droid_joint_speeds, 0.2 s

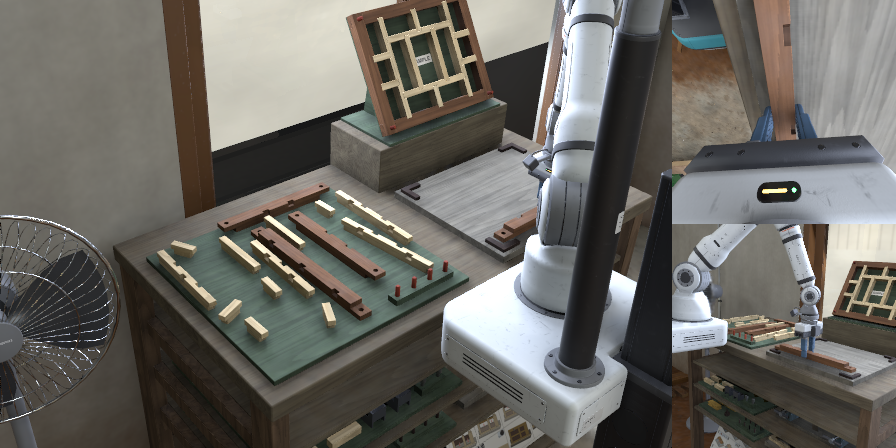R joints 51 38 119 4 21 35, 392 -357 52, 0 -1 -100, 100 -1 0, 30. Torso joints 588. Camera -490 996 996, 65 -53 -54, -63 -78 1

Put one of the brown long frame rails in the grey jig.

[0.01, 0.04, -0.02, 0.01, -0.02, -0.01, 1.00, 0.000]
